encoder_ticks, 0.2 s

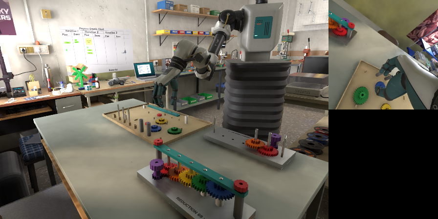R joints 30 21 81 -6 -84 41, 552 -451 956, 0 0 -100, 67 -75 0, 36, tips 15 22 124, 23 72 125, 6 73 125, -10 40 66, -21 39 60. Torso joints 405. Base. Camera 1281 -322 1160, -94 -18 -30, -18 98 -3
2393,2284,2975,1980,1090,2519,36,15,22,124,23,72,125,6,73,125,-10,40,66,-21,39,60,405,0,0,2048

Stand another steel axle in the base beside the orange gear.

2365,2349,2987,2024,1085,2558,36,15,22,124,24,73,125,6,72,125,-10,40,66,-21,39,60,405,0,0,2048
